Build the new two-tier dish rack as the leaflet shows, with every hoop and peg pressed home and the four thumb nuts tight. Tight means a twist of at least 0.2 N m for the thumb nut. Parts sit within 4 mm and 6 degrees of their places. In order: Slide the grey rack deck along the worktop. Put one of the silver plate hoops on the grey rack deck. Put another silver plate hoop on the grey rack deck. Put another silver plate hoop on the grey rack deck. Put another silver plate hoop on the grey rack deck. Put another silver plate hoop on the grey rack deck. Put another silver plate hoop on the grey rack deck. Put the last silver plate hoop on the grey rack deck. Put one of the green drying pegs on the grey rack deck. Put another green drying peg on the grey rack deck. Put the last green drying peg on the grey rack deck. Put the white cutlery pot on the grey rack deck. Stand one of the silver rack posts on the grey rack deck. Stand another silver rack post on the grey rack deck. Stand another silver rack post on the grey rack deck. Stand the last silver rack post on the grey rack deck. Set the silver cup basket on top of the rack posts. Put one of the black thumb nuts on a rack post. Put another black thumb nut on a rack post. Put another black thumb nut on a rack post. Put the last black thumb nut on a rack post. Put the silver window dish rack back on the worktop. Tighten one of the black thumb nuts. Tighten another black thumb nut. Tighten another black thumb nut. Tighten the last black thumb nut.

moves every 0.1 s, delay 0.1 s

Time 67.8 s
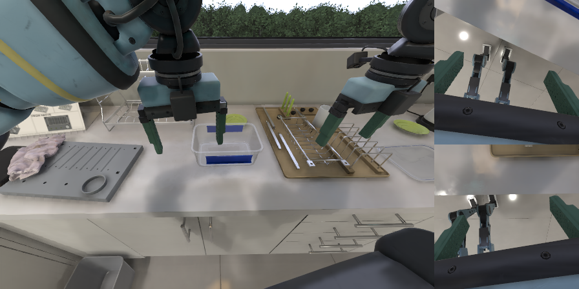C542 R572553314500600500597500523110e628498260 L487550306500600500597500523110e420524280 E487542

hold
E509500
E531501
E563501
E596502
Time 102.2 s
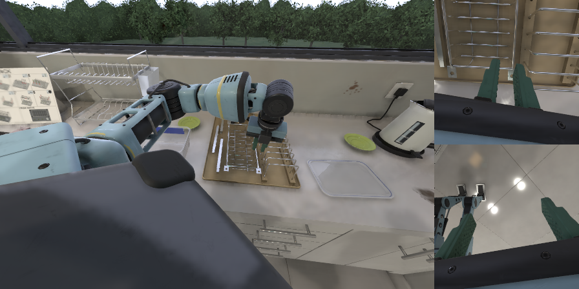C543 R611563200500600500580500440089e603539129 L539595345500598519595506468020e464550353 E549543

L510501488505525505500
L509501487505524505500
L508500488505523506500
L509500489505522506500
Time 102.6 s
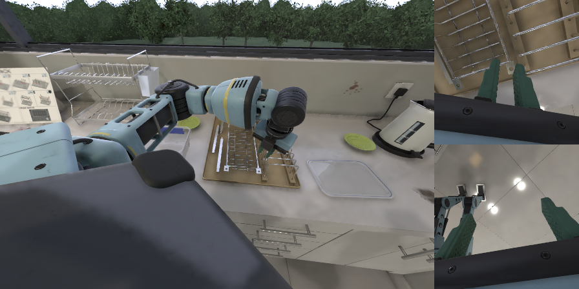C543 R611563200500600500580500440089e603539129 L543595340501597526575517436020e470550351 E549543

L509500490504520505500e512494497
L508500491503519505500
L508500489504520506500
L508500488505522507500
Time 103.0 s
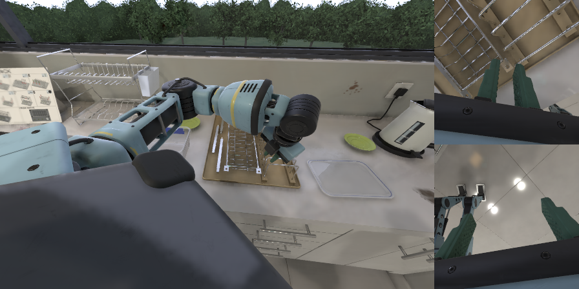C543 R611563200500600500580500440089e603539129 L547595335502595531550527417020e475548350 E549543

L510499487505523508500
L510500488505523508500
L509500489505522507500
L508500489505520507500e513492494
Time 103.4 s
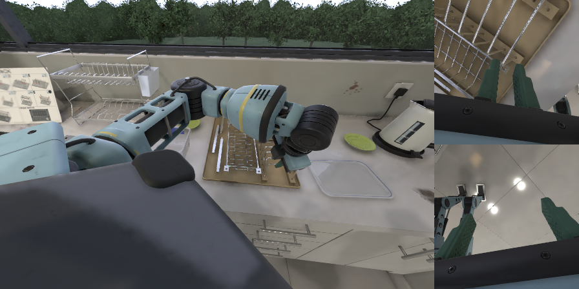C543 R611563200500600500580500440089e603539129 L551595330503592538515538408020e482546348 E549543

L507500491504516506500
L505500494502511504500
L502500497501506502500
hold
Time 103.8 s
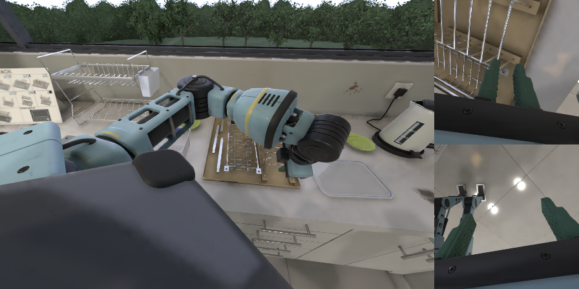C543 R611564200500600500580500440089e603539130 L554595326504591542492542410020e487544346 E549543

L500500500
hold
L501501501
L504506506
L508512512500500501500
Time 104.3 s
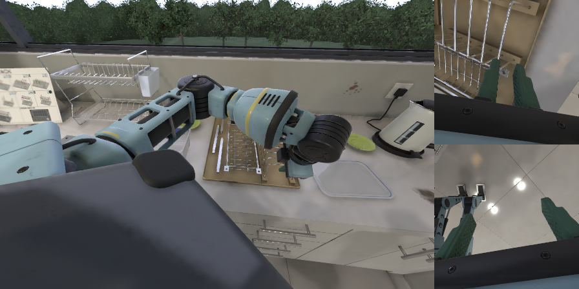C543 R611564200500600500580500440089e603539129 L555596327505590542491543410020e487544346 E549543

L510515514
L509515512
L505514510
L502513507
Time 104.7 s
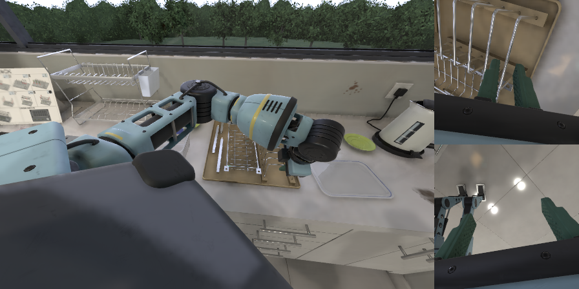C543 R611564200500600500580500440089e603539129 L558602332504591542491542410020e488547345 E549543

L500508504
hold
hold
L500500499499500500480
hold
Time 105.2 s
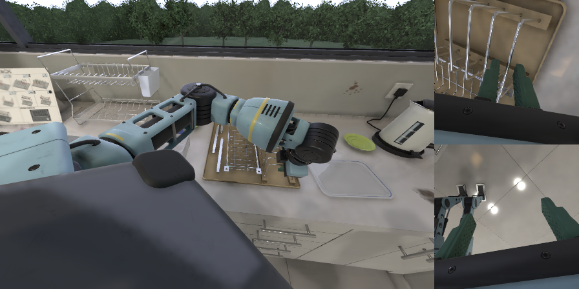C543 R611564200500600500580500440089e603539129 L559605334504591542491542410020e488549345 E549543

L500500500500500500500
hold
hold
hold
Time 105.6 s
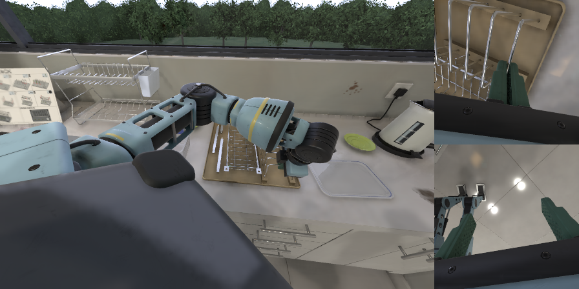C543 R611564200500600500580500440089e603539129 L559605334504591542491542410003e488549345 E549543

L500492501
L500483501
L500476501
L500473501e499484501
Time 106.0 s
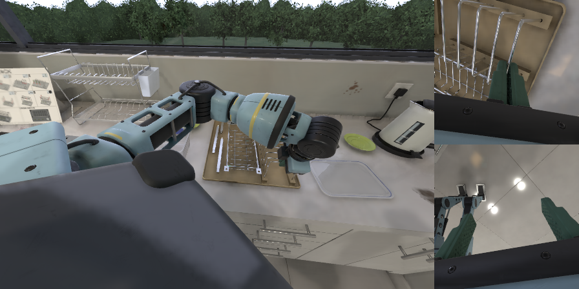C543 R611564200500600500580500440089e603539129 L559600334504591542491542410003e487547345 E549543

L499474501e500484500
L499479500e499488500
L500487500
hold
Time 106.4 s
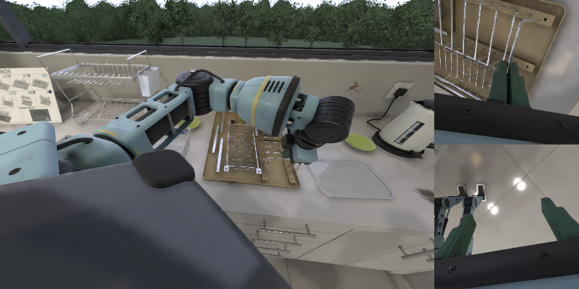C543 R611563200500600500580500440089e603539129 L558589334504591542491542410003e487541346 E549543

hold
hold
L493488505500498500500
L485476511499496500500e485482505
L474473519497493500500e474476508
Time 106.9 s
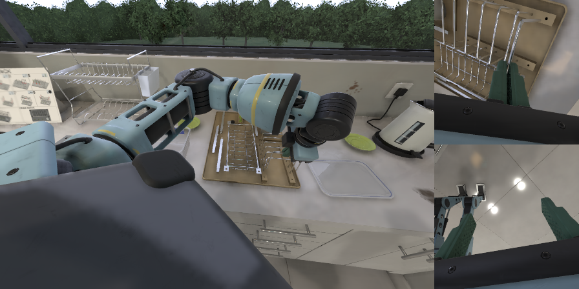C543 R611564200500600500580500440089e603539129 L557587335503591542492542410003e486540346 E549543

L463478526497491500500e463483511
L455488527497489500500e456486511
L451496526497489500500e453490509
L449499527497489501500e451500508
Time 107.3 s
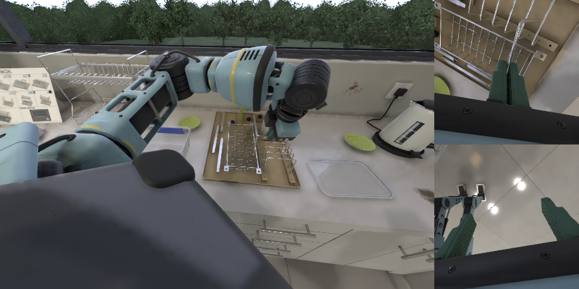C543 R611564200500600500580500440089e603539129 L542578345499592538504538408003e470531350 E549543

L448498528497488501500e451503505
L448500528497488501500
L449500527498489500500
L447501526498489500500
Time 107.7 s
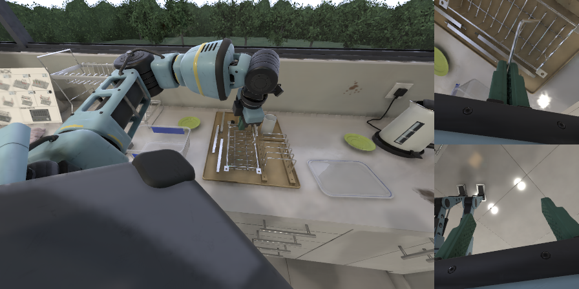C543 R611564200500600500580500440089e603539129 L519577357492594533520534408003e448532353 E549543

L445499525498488500500
L446498524499489500500
L446497522499489500500
L443498521499489500500
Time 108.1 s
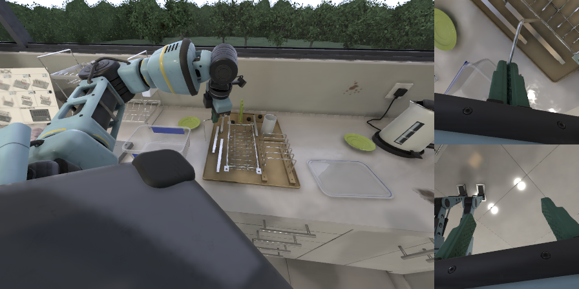C543 R611564200500600500580500440089e603539129 L495578369487595529536531412003e426537350 E549543

L439500520499489501500
L436500517499489501500
L436499515500489500500
L435499513500489501500
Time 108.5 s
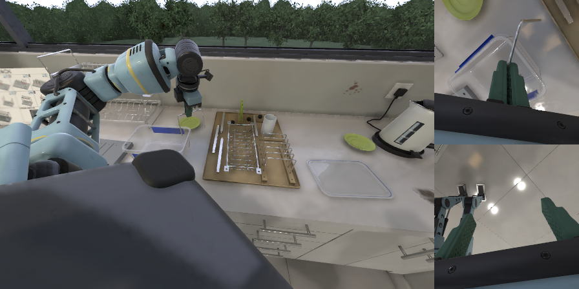C543 R611564200500600500580500440089e603539129 L468577377483595524550530419003e406542341 E549543

L435499511500489501500
L435499509501489501500e470513473
L436500507501489501500
L437501507500489501500e476501471
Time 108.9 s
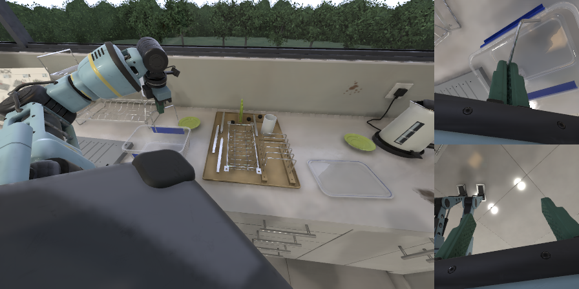C543 R611563200500600500580500440089e603539129 L439576382478595521563530428003e391547328 E549543

L439501507500490501500e478489472
L441503504501490502500e480482472
L442504502502490502500e482478471
L440506500502490502500e485485473
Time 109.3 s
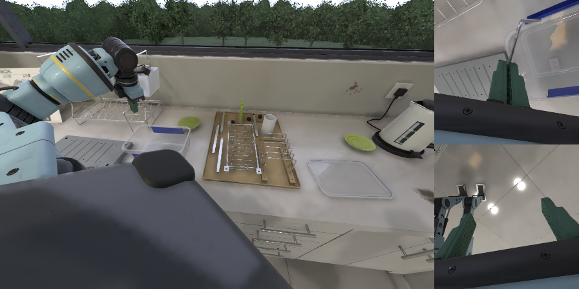C543 R611564200500600500580500440089e603539129 L412578385474595518573532440003e381544316 E549543

L437509499501490502500e487493474
L435511498502490502500e489497477
L435512495502490502500e491499480
L439511492501490502500e493501483
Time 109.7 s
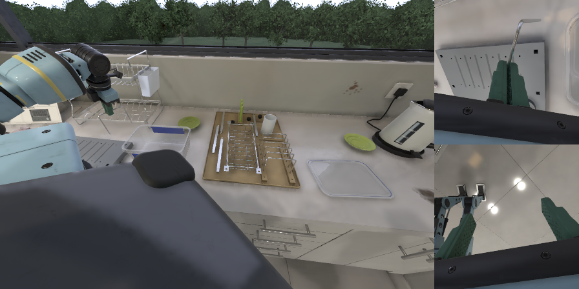C543 R611564200500600500580500440089e603539129 L384581385468594515581535452003e375539304 E549543

L443511490501491502500e494501485
L443511489502491503500e494502484
L440510487502490503500e495502487
L437509486502490503500e497503491
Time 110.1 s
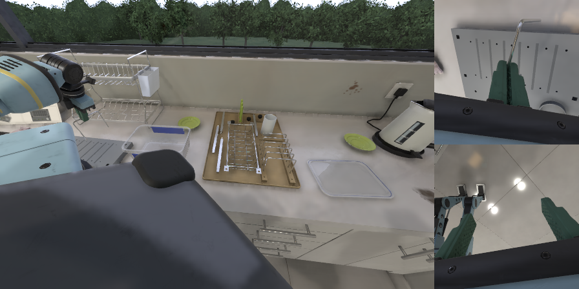C543 R611564200500600500580500440089e603539129 L357586381464592512586538465003e372540297 E549543

L437510485502490503500e498503495
L439511483501490504500e499505498
L443513481501490504500
L457516485501493503500
